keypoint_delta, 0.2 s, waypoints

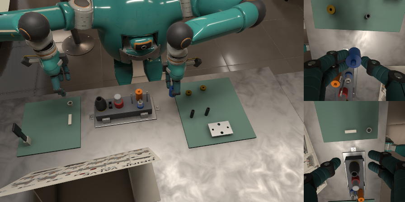R -292 615 493, 1 100 0, -14 0 99, 48, tips 0 -33 146, 12 32 146, -12 32 147. L 79 658 513, 0 100 0, 16 0 -99, 19, tips 0 19 145, 12 -18 147, -12 -16 147. Base. Camera 821, 1 82 57, 100 -1 0

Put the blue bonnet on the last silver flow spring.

R500500500501500496499500505t500500500i500499500m500500500 L470496499498500515502500486t500494498i500504499m500505499 B500500500
